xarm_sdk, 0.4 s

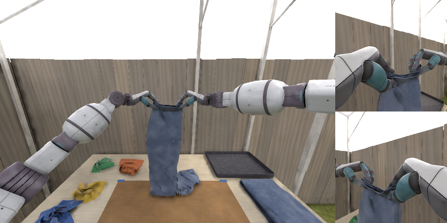R 854 -73 1454, 20 77 -60, 75 28 60, 1, tips 15 45 154, 26 64 155, 6 67 156. L 856 69 1453, 19 -77 -60, -75 28 -60, 1, tips 21 -44 154, 31 -65 155, 6 -64 155. Base. Head 0 14. Camera 129 0 1594, 97 0 -24, 0 -100 0
right.set_servo_cartesian([853.8, -73.4, 1454.5, 135.0, -31.7, 138.1])
right.set_gripper_position(5)
right.move_thumb(14.7, 44.5, 154.2)
right.move_index(25.6, 64.4, 155.1)
right.move_middle(6.1, 67.0, 156.2)
left.set_servo_cartesian([856.3, 68.6, 1452.6, -135.4, -31.9, -137.7])
left.set_gripper_position(5)
left.move_thumb(20.5, -43.6, 154.1)
left.move_index(31.0, -65.2, 155.5)
left.move_middle(5.9, -64.4, 155.0)
base.move(0.0, 0.0, 0.0)
head.move(-0.1, 14.1)

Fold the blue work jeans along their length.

right.set_servo_cartesian([853.1, -73.8, 1455.3, 135.1, -31.6, 138.0])
right.set_gripper_position(0)
right.move_thumb(24.4, 78.0, 141.9)
right.move_index(28.2, 44.8, 147.2)
right.move_middle(6.4, 56.1, 150.6)
left.set_servo_cartesian([855.5, 69.3, 1454.3, -135.4, -31.8, -137.8])
left.set_gripper_position(0)
left.move_thumb(24.8, -74.0, 142.9)
left.move_index(28.9, -46.8, 147.1)
left.move_middle(6.3, -55.3, 150.2)
base.move(0.2, 0.0, 0.0)
